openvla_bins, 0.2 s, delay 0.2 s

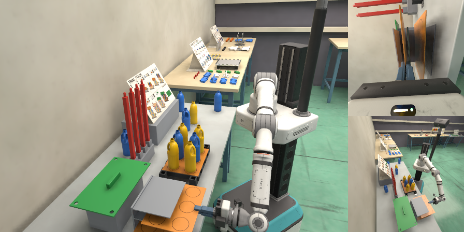R 90 360 1002, -95 -10 31, 5 90 43, 2. Base. Camera 868, -5 -90 -43

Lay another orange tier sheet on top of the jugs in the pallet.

158 131 118 128 128 128 0 128 128 128
